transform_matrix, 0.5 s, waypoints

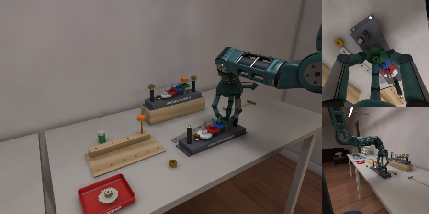R 408 -4 885, 0 0 -100, -56 83 0, 25, tips 0 -21 152, 18 10 152, -18 10 152. Base. Camera -151 546 1257, 83 -39 -40, -44 -90 -3
matrix: -0.831 -0.556 0.001 0.408 -0.556 0.831 0.002 -0.004 -0.002 0.001 -1.000 0.885; gripper: 0.025; thumb: 0.000 -0.021 0.152; index: 0.018 0.010 0.152; middle: -0.018 0.010 0.152
base: 0.000 0.000 0.000

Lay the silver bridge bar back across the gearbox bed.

matrix: -0.831 -0.557 0.001 0.410 -0.557 0.831 0.002 -0.002 -0.002 0.001 -1.000 0.910; thumb: 0.000 -0.022 0.152; index: 0.019 0.011 0.152; middle: -0.019 0.011 0.152
